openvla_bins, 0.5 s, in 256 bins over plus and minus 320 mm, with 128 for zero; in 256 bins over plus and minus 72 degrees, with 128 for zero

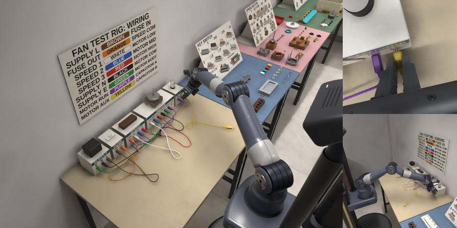R 78 -103 1653, -34 48 81, 61 -54 58, 11. Base. Camera 1906, 0 -73 -68

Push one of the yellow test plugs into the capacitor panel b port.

129 128 128 128 128 128 0 128 128 128
